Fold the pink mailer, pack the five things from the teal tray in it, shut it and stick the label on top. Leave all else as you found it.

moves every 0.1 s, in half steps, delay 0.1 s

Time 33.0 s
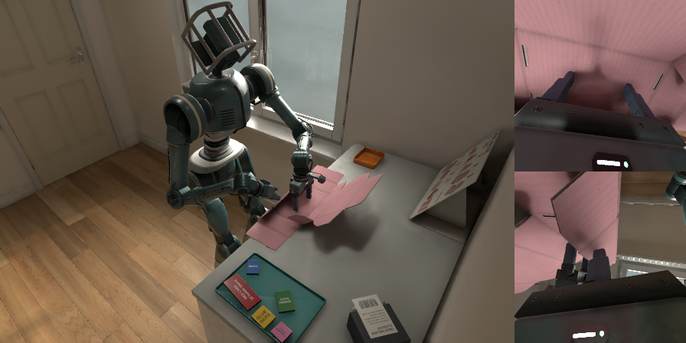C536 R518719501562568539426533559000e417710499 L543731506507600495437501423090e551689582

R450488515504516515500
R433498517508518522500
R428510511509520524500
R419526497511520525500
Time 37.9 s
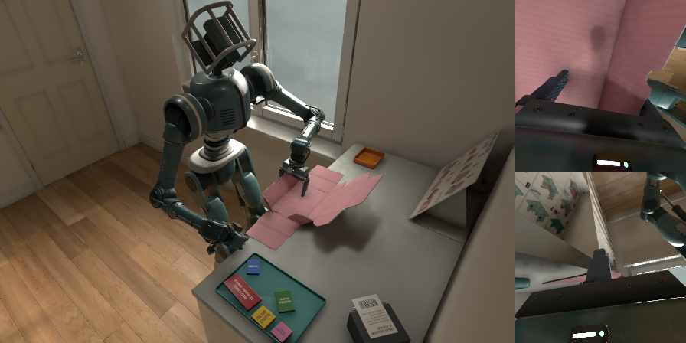C536 R486738465550573545433500574000e404703491 L533730529487599496422492562109e566679601

R525432511517500483500
R538430515520498478520
R553436510525496479500
R569450505526492484538
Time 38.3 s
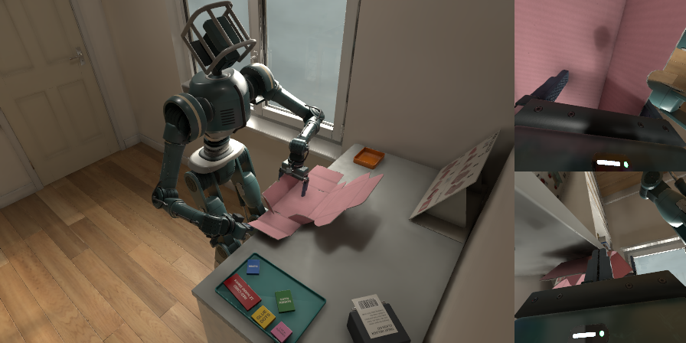C536 R491723468559560554432500574006e406704491 L533730529490599495421495562109e566679602

R579470501525488489500
R581490500523484494538
R579502494522482498500
R577508493520480502538e592472454
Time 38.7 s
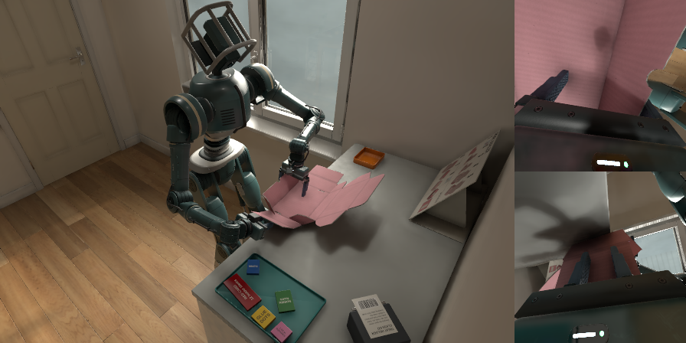C536 R507718468556545569425492566042e422704485 L534730529490599495421495561109e566679602

R576512491518482503500e589464457
R575516490514486504538
R573518494511490504500
R572518499508490504536
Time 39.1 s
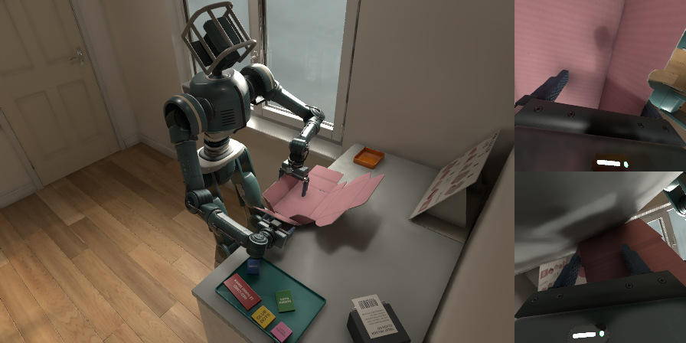C536 R523721467546537581418483554078e443696476 L534730529490599495421495561109e566679602

R570518506501492502500
R565514516496494498500
R552512525496496498500
R537502529497496497500 L497524503506502510490
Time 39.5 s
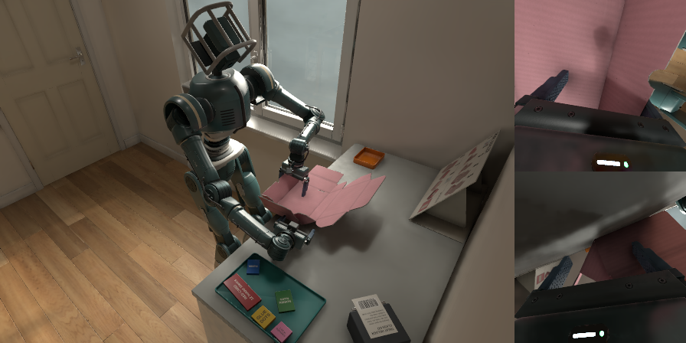C536 R537724469541536584414483549110e461686474 L534730529490599495421495561109e566679602

R525474518503496487500 L500524500
R517448504509496477500 L503524497508502509480
R501430504510498471500 L502524499
R484428516508500472500 L498524501507502512485
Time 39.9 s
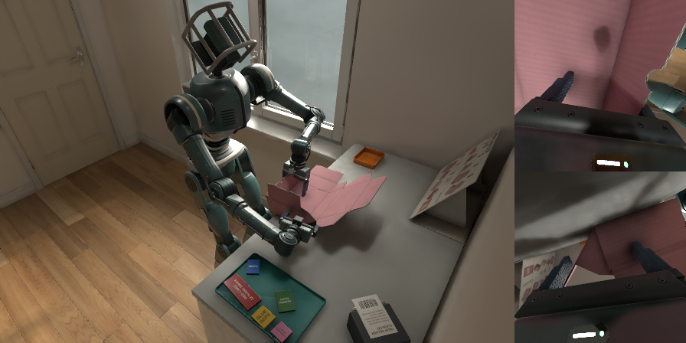C536 R541717472541529587411492545110e465685475 L536730528490599495421496561088e566679601

R466436525508502478500 L502524499
R459446532507504486500e433552522 L500524500508502509486
R454462536506504495500e431546521 L503526497
R459476535507504502500 L500526500
